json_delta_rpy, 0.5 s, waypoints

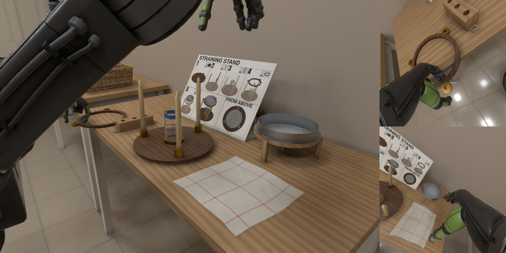R 517 -170 395, 0 0 -100, 100 0 0, 96, tips 15 -12 123, 21 106 124, 4 106 125, -13 107 122, -28 104 102. L 307 510 22, -29 -1 -96, -95 -5 29, 51, tips 15 -13 124, 23 -80 125, 7 -80 125, -10 -40 66, -21 -39 60. Base. Camera 133 -587 395, 53 76 -38, 82 -58 -1

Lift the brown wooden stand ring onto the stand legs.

{"right": {"position": {"x": 0.2, "y": 0.0, "z": -0.1}}, "left": {"position": {"x": 0.8, "y": 0.2, "z": -8.4}, "grip": 0.53, "thumb": {"thumb_x": 0.1, "thumb_y": -0.1, "thumb_z": 0.0}, "index": {"index_x": 1.0, "index_y": 0.0, "index_z": 0.0}, "middle": {"middle_x": 0.1, "middle_y": 0.0, "middle_z": 0.0}, "ring": {"ring_x": 0.0, "ring_y": -0.1, "ring_z": -0.7}, "little": {"little_x": 0.1, "little_y": 0.1, "little_z": -0.1}}}
